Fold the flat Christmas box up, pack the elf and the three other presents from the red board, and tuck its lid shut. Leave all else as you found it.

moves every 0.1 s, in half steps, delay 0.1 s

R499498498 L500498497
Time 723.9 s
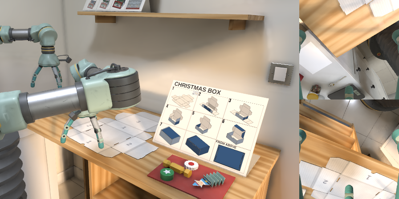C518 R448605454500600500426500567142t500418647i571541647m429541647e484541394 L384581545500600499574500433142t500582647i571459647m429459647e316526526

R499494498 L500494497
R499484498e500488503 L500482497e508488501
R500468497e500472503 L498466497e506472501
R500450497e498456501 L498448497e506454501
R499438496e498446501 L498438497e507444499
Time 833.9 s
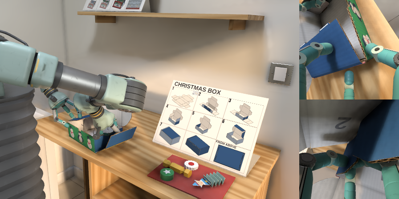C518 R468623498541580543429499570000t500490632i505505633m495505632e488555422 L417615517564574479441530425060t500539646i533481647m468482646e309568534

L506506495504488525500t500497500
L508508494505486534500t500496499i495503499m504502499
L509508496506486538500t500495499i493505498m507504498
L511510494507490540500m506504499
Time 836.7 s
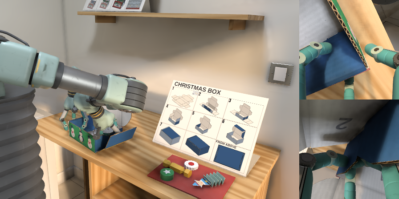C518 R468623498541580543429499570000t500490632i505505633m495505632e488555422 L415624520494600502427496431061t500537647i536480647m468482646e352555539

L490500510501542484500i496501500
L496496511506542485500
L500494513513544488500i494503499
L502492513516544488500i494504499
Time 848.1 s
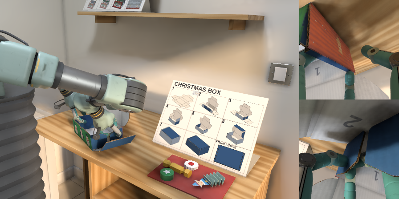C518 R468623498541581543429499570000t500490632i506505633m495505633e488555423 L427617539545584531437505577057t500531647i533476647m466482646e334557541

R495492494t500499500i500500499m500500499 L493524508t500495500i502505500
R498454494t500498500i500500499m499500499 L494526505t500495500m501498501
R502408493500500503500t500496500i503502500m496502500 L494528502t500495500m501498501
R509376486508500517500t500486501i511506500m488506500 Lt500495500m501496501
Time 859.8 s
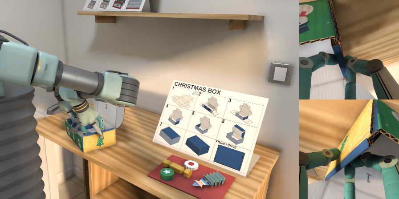C518 R451622491537590524444501583012t500477641i505507636m492506636e482554433 L419618532530584545414503551009t500497643i513480642m489498638e340561539

R504524489i486487491m518486488 Lt492473475
R503524488t500526489i483486488m519487487 Lt492473475
Rt500523490m519487486 Lt492473475
R498518494i483487486 Lt492473475
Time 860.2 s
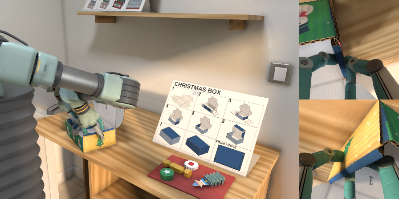C518 R453623490537590525444501583004t500485640i504505637m494505638e483555431 L419618532530584545414503551009t500497643i513480642m489498638e340561539

R496518495t500519491 Lt492473475
Lt492473475
Lt492473475
Lt492473475
Lt492473475
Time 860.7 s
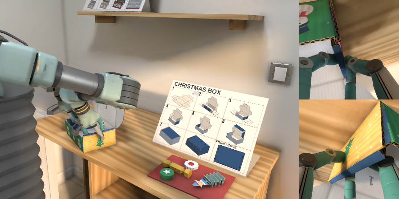C518 R453623489537589525443501582004t500486640i504506638m494506638e483555431 L419618532530584545414503551009t500497643i513480642m489498638e340561539

Lt492473475
Lt492473475
Lt492473475
Lt492473475
R496514498 L496508495t492473475
R498504497 L496502495t492473475
R499502498500500503500 L496500495t492473475
R502502503500496503500t500518490m519486484 Lt492473475
R510502510501492502500i482486484 Lt492473475
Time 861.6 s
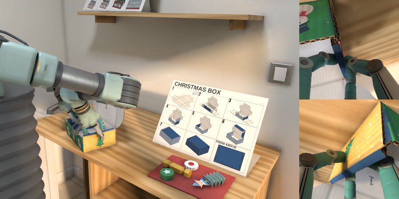C518 R453623489536590524443501582004t500486641i504506638m494506639e483555431 L419618532530584545414503551009t500497643i513480642m489498638e340561539

R518502517503486500500 Lt492473475
R524504522501482502500t500519489m519486483 Lt492473475
R528504524500480500500 Lt492473475
R528504524500480500500 Lt492473475
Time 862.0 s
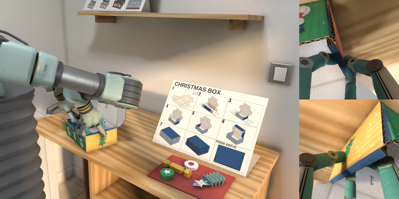C518 R455622492534590527438500578004t500487641i505507639m495506639e484555429 L418618532529584545414503551009t500497643i513480643m489498638e340561539

R524504522501484502500 Lt492473475
R516504515501488502500 L501504494t492473475
R509502508t500517489i482486484m518486483 L499510496t492473475
Rt500509495i491493493m509493493 Lt492473475
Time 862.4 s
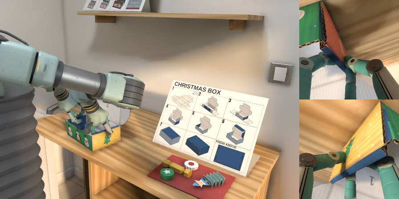C518 R459622496531590530430501571004t500487641i505507639m495507639e486554426 L418618532529584545414502551009t500497643i513480643m489498638e340561539

Rt500499500i499500500m500500501 L499510496t492473475
Rt500499500i501501500m499501500 Lt492473475
Rt500498500i502501500m498501500 Lt492473475
Rt500497500i503501500m497501500 Lt492473475
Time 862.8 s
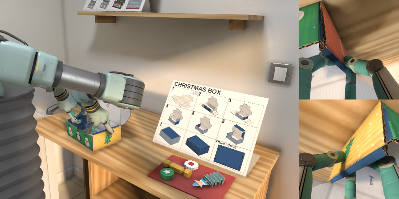C518 R459623496531590530429501571009t500484641i506509640m493508640e486554426 L418618532530584545414503551009t500496643i512480642m489498638e340561539

R502502499t500490502i512504503m488505503 Lt492473475
Rt500485504i518506506m482507505 Lt492473475
Rt500488504i521507507m479508506 Lt492473475
Rt500495502i520505505m489504503 Lt492473475
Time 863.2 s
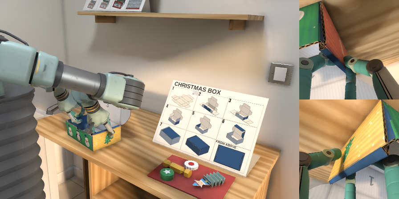C518 R459623496531590531429500571029t500475644i515513642m483512643e486554426 L418618532530584545414503551009t500496643i512480642m489498638e340561539

Rt500498501i517504503 Lt492473475
R497490500504504499500t500497501i514503501m498501500 Lt492473475
R494480502510512500500t500497501 Lt492473475
R495470496516520501500t500494500i508502499m496502500 Lt492473475
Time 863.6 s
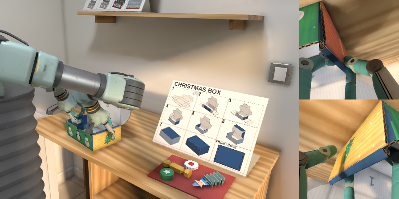C518 R459623496531590531430500571055t500468646i536520648m472517646e486554426 L418618532530584545414503551009t500496643i512480642m489498638e340561539

R499466488520524503500t500496500i503500499 Lt492473475
R506466478520524503500t500494500i503500499m495503500 Lt492473475
R512470473518522501500i500499499 Lt492473475
R512478476514516502500i498498500 Lt492473475
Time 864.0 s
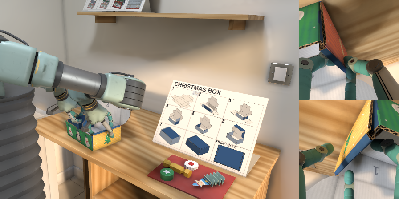C518 R459617494535587536441490580068t500461647i543523647m467519646e488554423 L418618532530584545414503551009t500496643i512480642m489498638e340561539

R509488486i496497500 Lt492473475
R505496494503504500500i495497500 Lt492473475
Ri494496500 Lt492473475
Ri493495500 Lt492473476
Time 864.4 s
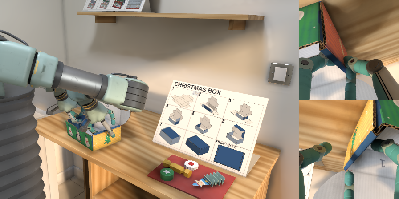C518 R461615492536585539445486582070t500459647i542524647m465520646e489554421 L418618532530584545414503551009t500496643i512480642m489498638e340561539

R500498497i493495500 Lt492473476
Ri494495499 Lt492473476
Ri494495499 Lt492473475
R499502496499498498500i495495499 Lt492473475
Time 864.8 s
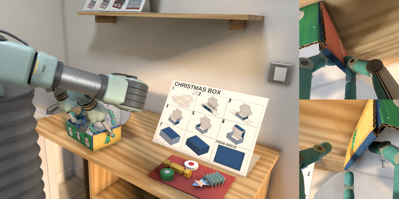C518 R461615492536585538445486583066t500459647i536522647m465520646e489554421 L418618532530584545414503551009t500496643i512480642m489498638e340561539

R498508491496496495500i495494499 Lt492473476
R499514488495490494500 Lt492473476
R500516487492486493500 Lt492473476
R503514490491482492500t500505500i496495500m504498500 Lt492473476
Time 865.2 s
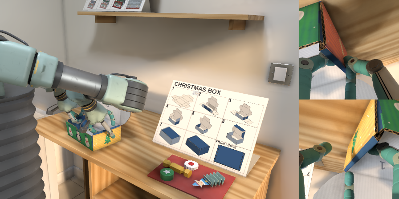C518 R460616492537585538444488582064t500459647i533521646m465520646e488554421 L418618532530584545414503551010t500496643i512480642m489498638e340561539

R504512492491482492500i502498501 Lt492473476
R505512494492486493500t500505500i504499501m500500501 Lt492473476
Rt500505500 Lt492473476
R505512494494494499500t500505500 Lt492473476
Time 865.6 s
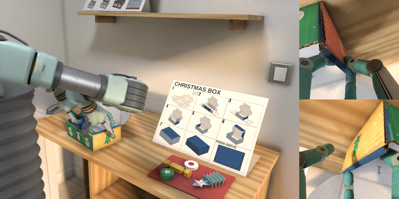C518 R461617491537584539435494576060t500464647i530522646m465520646e489554421 L418618532530584545414503551010t500496643i512479643m489498638e340561539

R507514492493492498500t500505500m500501500 Lt492473476
R507516492492490496500t500505500 Lt492473476
Rt500505500m500501500 Lt492473476
R505516494t500505500m500501501 Lt492473476
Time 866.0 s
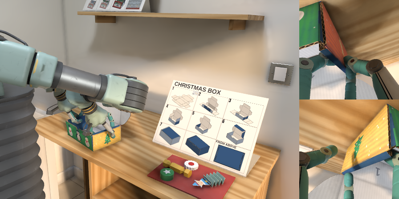C518 R461618491537584539432496573059t500471647i531524647m462521646e489554420 L418618532530584545414503551010t500496643i512479642m489498638e340561539

R505520494t500505500 Lt492473476
R505524494t500505500m500501501 Lt492473476
R505528494t500505500m501501501 Lt492473476
R502526493t500505500m501500501 Lt492474476
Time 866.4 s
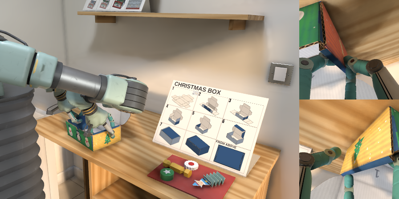C518 R461619491538584539431497572058t500478647i531524647m457524646e489555420 L418618532530584545414503551010t500496643i512479643m489498638e340561539

Rt500505500m500499500 Lt492474476
Rt500505500m499498500 Lt492474476i495540485
Rt500505500 Lt492474476
Rt500505500 Lt492474476
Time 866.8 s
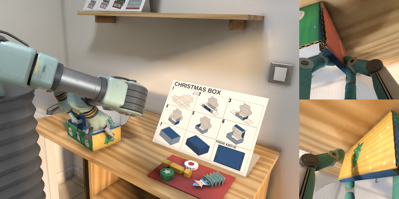C518 R462622491537585538431498572055t500484647i532524647m457527646e488556420 L419618532530584545414503551010t500496642i512479642m489497638e340561539

Rt500505500 Lt492474476
Rt500505500 Lt492474476
Rt500505500 Lt492474476
Rt500505500 Lt492474476
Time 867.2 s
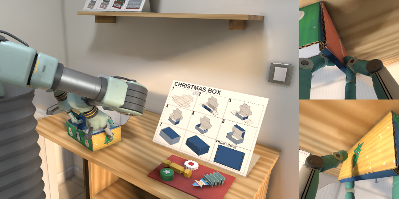C518 R462622491537585538431498572051t500490647i532524647m457527647e488556420 L419618532530584545414503551010t500496642i512479642m489497638e340561539

Rt500502499i499494499m502497500 Lt492474476
Rt500509494i487487496m515490498 Lt492474476
Rt500519486i473479487m530481491 Lt492474476
Rt500525479i462472476m541474481 Lt492474476
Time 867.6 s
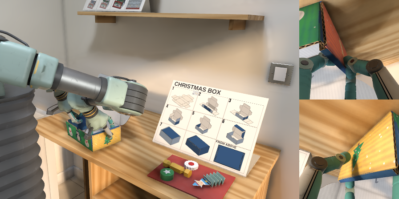C518 R461622491537585538431498572044t500496645i531523646m460525646e488556420 L419618532530584545414503551010t500496642i512479642m489497638e340561539

Rt500520483i467475478m532478483 Lt492474477
Rt500525482i473473480m523477486 Lt492474477
R505496496t500526481i482473485m512477491 Lt492474477
Rt500525481m512478491 Lt492475477
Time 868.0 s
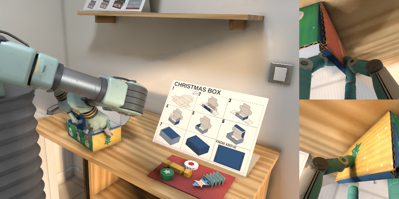C518 R461623490537585537431498572018t500502642i512520641m484520641e488556420 L419619531530584545414503551011t500495642i512478642m489497638e340561539

R500492503498502501500t500512491i490488493m507491496 Lt492475477
R491488512496504505500t500499499i500500499m501500499 Lt492475477
R486474515499512508500t500498499i501500499m499500499 Lt492475477
R484460512506520511500t500497499i502501499m498500499 Lt492475477
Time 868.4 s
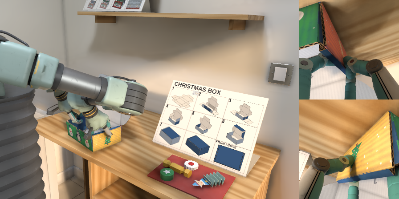C518 R461622491537586536431499573018t500501642i512521642m483521642e488556421 L419619531530584545414503551011t500496642i512478642m489497638e340561539

R492456503508522511500t500499498i503501500m496501500 L496508501t492474477
R504464492508516507500t500487500i511503502m488503502 Lt492474477
R512484483502506503500t500472501i523508504m477505505 Lt492474477
R514502485500498500500t500462500i532509503m474507504 Lt492475477
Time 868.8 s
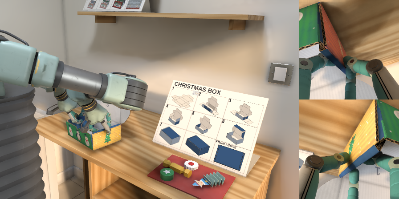C518 R460616492535587535440492580031t500491644i517524642m479523642e488553423 L419619532530584545414503551011t500496642i512479642m489497638e340561539

R509512488497494500500t500473501i532507501m483504502 Lt492475477
Rt500488501i526504499m493500500 Lt492475477
R500502497499498498500t500498502i517499499m500498500 Lt492475477
Ri511495500m503497501 Lt492475477
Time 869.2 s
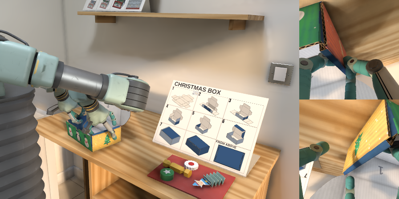C518 R462617490535587535439493579090t500455645i551535645m455528646e489553420 L419619532530584545414503551011t500496642i512479642m489497638e340561539

Ri506491501m505496501 Lt492475477
Ri501491501m505496500 Lt492475477
Ri497491501m504497500 Lt492475477
Ri495492501 Lt492475477
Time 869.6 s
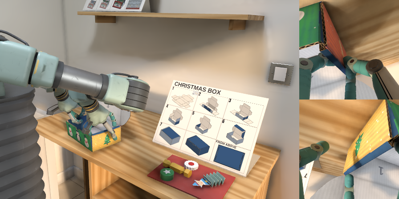C518 R462617490535587535439493579090t500455647i560530646m459524647e489553420 L419619532530584545414503551011t500496642i512479642m489497638e340561539

Ri493492500 Lt492475477
Ri492492500 Lt492475477
R502498499i491492500 Lt492475477
R502498499i491493500m502499500 Lt492475477
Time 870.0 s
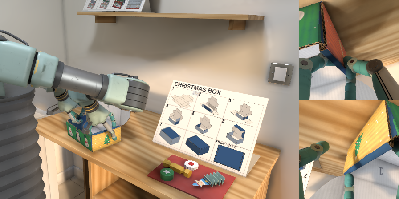C518 R462617490535587535439493579086t500455647i556526646m460523647e489553420 L419619532530584545414503551011t500496642i512479642m489497638e340561539

Ri491494500 Lt492475477
Ri491495500 Lt492475477
Ri491495501 Lt492475477
Ri491496501m503499500 Lt492475477
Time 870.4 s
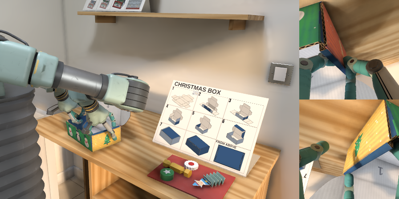C518 R462617490535587535439493579082t500455647i550524646m460523647e489553420 L419619532530584545414503551011t500496642i512479642m489497638e340561539

Ri491497501 Lt492475477
Ri492498500 Lt492475477
R505494496498496497500i494499500 Lt492475477
R505492494496492495500m503498499 Lt492475477
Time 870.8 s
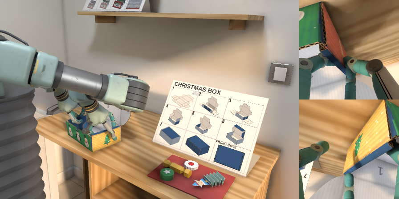C518 R462617490535587535439493579079t500455647i545525647m461523647e489553420 L419619532530584545414503551011t500496642i512479642m489497638e340561539

R507490492496492495500 Lt492475477
R506492495496492495500i498497499m501499500 Lt492475477
R508498497m499501500 Lt492475477
R507504500i499494499 Lt492475477
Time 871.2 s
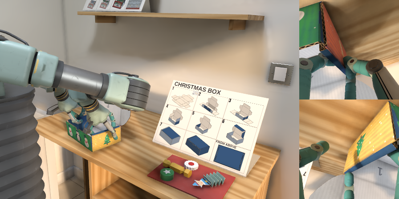C518 R462617489536587535435496576078t500455647i544530647m463521646e490552420 L419619532530584545414503551011t500496642i512479642m489497638e340561539

Lt492475477
R504502499i499493500m499500500 Lt492475477
Ri499492500m499500501 Lt492475477
Lt492475477
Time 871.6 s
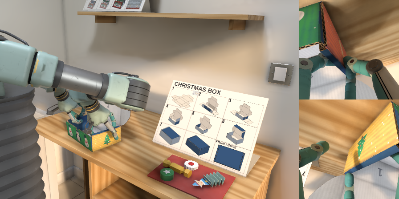C518 R463617489535587535435496576079t500455647i545529646m462522646e490553419 L419619532530584545414503551011t500496642i512479642m489497638e340561539

Ri500492500 Lt492475477
Lt492475477
Ri500492500 Lt492475477
R506504498 Lt492475477
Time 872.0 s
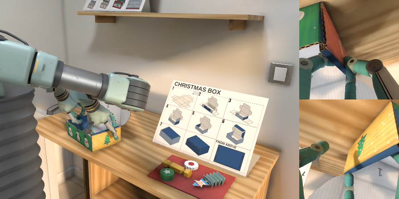C518 R463617490535587535435496576080t500455647i545528646m461523647e490553419 L419619532530584545414503551011t500496642i512479642m489497638e340561539

R506510498i500492501 Lt492475477
R509514498i501492501m501499500 Lt492475477
R510518500 Lt492475477
R510520500 Lt492475477
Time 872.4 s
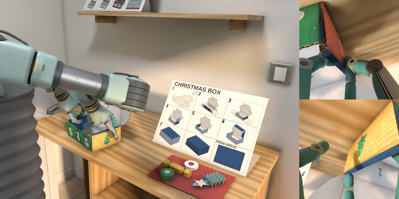C518 R463618490536586536435495575080t500455647i547526647m460523646e490553419 L419619532530584545414503551011t500496642i512478642m489497638e340561539

R512524499 Lt492475477i495541485
Ri499494500m503498501 Lt492475477
Lt492475477
Ri498495500m505497501 Lt492475477
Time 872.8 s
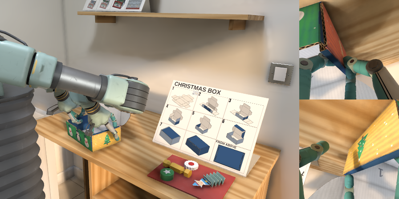C518 R463619490536585538434495575082t500455647i548526647m459524646e489554418 L419619532530584545414503551011t500496642i512478642m489497638e340561539

Rm505496502 Lt492475477
Rm506496502 Lt492475477
Rm506495502 Lt492475477
R508516497i497496500m507494501 Lt492475477
Rm508494501 Lt492475477
Lt492475477
Ri497496499m509493501 Lt492475477
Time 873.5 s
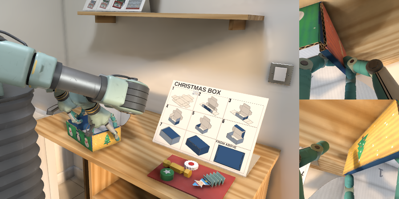C518 R464619491536585538434495575082t500455647i548526647m459524646e489555418 L419619532530584545414503551011t500496642i512478642m489497638e340561539

Lt492475477
Ri497497500m510493501 Lt492475477
Ri496497500m510492501 Lt492475477
Rm511492500 Lt492475477
Ri496497500m511492500 Lt492475477
Lt492475477
Ri496498500m512491500 Lt492475477
Lt492475477
Lt492475477
R506516495491506504500 Lt496481485i490529489m511504493
R500514497491518504500m513490499 L497502500t499494496i497508498m504501498
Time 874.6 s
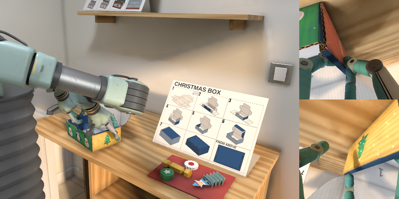C518 R464619491537585538434495575081t500455647i546526646m460524647e489555418 L419619532530584545414503551010t500496642i512479642m489497638e340561539

R494512499491530504500 L498496497t500501500i501500500m499500500
R490510503492538503500i499499500 L499490498t500502500i502499500m498499500
R486504501492538503500i501501500m513489499 L499482498t500503499i503499500m498498500
R485490496492530503500i500501500m512489499e482482549 L500474497t500505500i505500501m497497501
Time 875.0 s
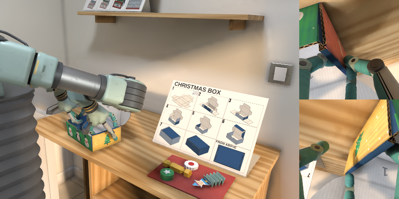C518 R462618492541585532446495584078t500455647i544525646m461524646e487555423 L418618532529584545414502551012t500498643i513476642m487497638e341561539

R487466492492522503500i498500500m512489499 L498460497t500521502i517497503m485488506
R489426488i496498500 L489432496t500532504i528493503m476483508
R501396482i495497500m505496499 L475412496498502501500t500518503i519504503m489491506
R528400461497502502500m493506501 L450424503488510504500t500515501i512503501m489492502
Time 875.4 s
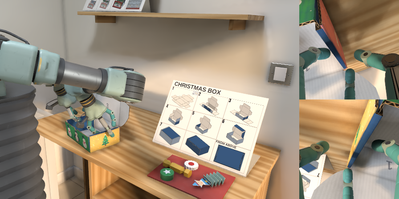C518 R461612491543587525456497590067t500455647i542524646m472513646e486550430 L418611532529584545414502551052t500523646i534472646m470484645e341558540

R560430437496504505500m490508501 L430456510476518508500t500512501i507502501m490493501
R586468418494506509500m491507500 L418484517467524510500t500516500i509497500m487491500
R597492410492506513500t500499500m494505500 L419496518463526510500t500510500i505498500m492495500
R603506408492508516500 L419500518462528509500i501500500m498499500
